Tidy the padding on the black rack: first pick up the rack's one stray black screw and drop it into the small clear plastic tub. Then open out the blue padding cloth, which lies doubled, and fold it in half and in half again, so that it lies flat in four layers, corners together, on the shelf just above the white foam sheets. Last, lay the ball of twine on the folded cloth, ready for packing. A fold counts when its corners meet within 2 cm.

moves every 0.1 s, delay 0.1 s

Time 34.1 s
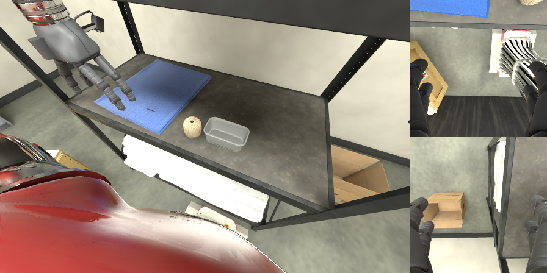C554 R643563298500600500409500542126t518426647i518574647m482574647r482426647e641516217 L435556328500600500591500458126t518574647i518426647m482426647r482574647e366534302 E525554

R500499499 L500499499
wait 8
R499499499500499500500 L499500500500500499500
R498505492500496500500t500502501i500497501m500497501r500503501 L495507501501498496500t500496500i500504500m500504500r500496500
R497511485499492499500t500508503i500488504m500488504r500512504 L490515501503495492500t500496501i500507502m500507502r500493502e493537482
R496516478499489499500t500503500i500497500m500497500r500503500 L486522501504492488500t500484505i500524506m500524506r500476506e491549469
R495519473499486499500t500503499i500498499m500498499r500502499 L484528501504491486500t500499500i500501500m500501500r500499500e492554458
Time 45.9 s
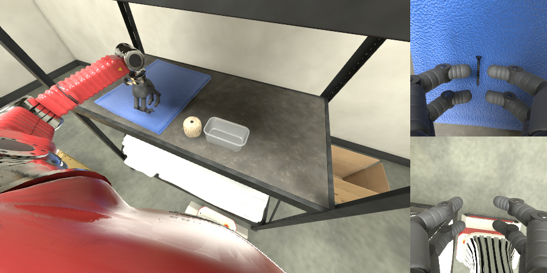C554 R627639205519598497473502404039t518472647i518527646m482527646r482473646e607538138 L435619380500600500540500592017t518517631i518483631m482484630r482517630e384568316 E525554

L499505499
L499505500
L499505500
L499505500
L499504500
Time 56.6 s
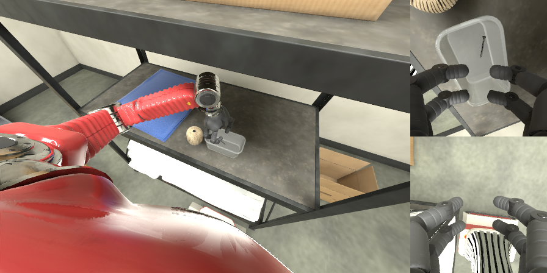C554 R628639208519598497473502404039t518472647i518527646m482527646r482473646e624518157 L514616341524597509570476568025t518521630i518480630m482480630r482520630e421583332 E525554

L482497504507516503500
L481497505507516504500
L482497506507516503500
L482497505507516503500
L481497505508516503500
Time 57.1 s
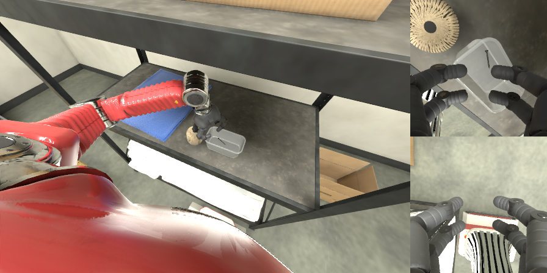C554 R628639208519598497473502404039t518472647i518527646m482527646r482473646e624518157 L505615344523596515587473540027t518521630i518479630m482479631r482521630e411577331 E525554

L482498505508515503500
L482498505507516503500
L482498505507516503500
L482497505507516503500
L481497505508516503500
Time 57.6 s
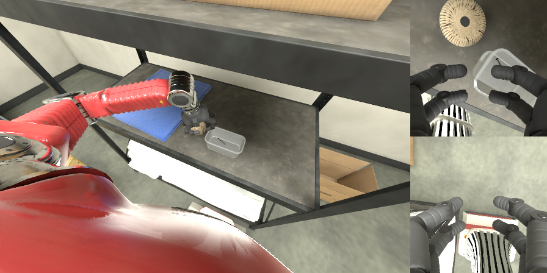C554 R628639208519598497473502404039t518472647i518527646m482527646r482473646e624518157 L495615347523595522596474509027t518521630i518479630m482479631r482521630e399571328 E525554

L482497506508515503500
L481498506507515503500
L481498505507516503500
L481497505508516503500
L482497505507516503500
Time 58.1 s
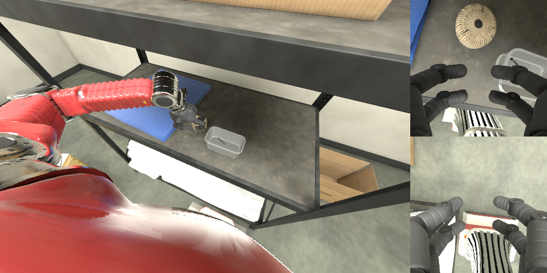C554 R628639208519598497473502404039t518472647i518527646m482527646r482473646e624518157 L485614350525593528595481477027t518521630i518479630m482479631r482521630e388562323 E525554

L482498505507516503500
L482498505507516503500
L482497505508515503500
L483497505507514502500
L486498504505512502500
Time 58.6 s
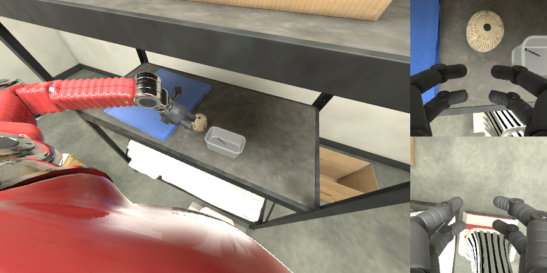C554 R628639208519598497473502404039t518472647i518527646m482527646r482473646e624518157 L476613353529590533585491449027t518521630i518479630m482479631r482521630e378553316 E525554

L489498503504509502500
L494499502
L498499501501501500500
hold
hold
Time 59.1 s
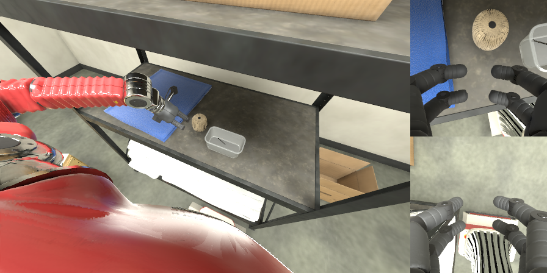C554 R628639208519598497473502404039t518472647i518527646m482527646r482473646e624518157 L472612354531589534580495440027t518521630i518479630m482479631r482521630e375550314 E525554

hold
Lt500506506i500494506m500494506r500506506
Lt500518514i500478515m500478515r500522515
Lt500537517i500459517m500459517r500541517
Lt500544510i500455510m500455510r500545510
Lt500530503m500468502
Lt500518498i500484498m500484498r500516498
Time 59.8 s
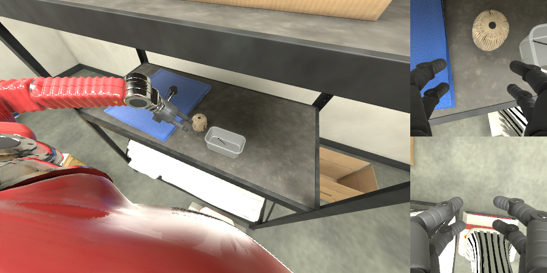C554 R628639208519598497473502404039t518472647i518527646m482527646r482473646e624518157 L472612354531589534580495440111t518563648i518436648m482436649r482564648e375550314 E525554

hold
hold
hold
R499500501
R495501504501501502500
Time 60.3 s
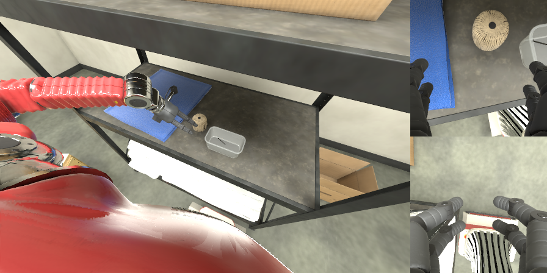C554 R628639208519598497473502404039t518472647i518527646m482527646r482473646e624518157 L472612354531589534580495440126t518574646i518426647m482426647r482574647e375550314 E525554

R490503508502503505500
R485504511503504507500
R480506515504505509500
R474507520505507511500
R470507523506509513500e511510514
